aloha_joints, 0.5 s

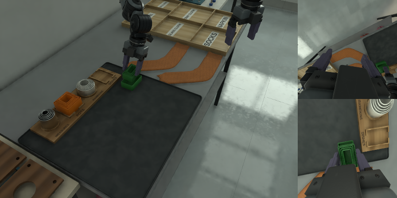R joints -44 17 8 116 -4 -69 61, 192 -409 90, 8 -28 -96, -77 -62 11, 52. L joints 13 -6 -43 101 11 -115 33, 390 -38 271, 0 0 -100, 0 -100 0, 94. Torso joints 635. Base. Camera 992 -665 744, -65 28 -71, 39 92 0
[0.229, -0.104, -0.748, 1.764, 0.191, -2.009, 0.577, 1.00, -0.768, 0.300, 0.141, 2.025, -0.070, -1.210, 1.060, 0.56, 0.635, 0.000, 0.000, 0.000]

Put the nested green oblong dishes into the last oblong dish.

[0.229, -0.104, -0.748, 1.764, 0.191, -2.009, 0.577, 1.00, -0.758, 0.298, 0.144, 2.017, -0.075, -1.211, 1.059, 0.47, 0.635, 0.000, 0.000, 0.000]
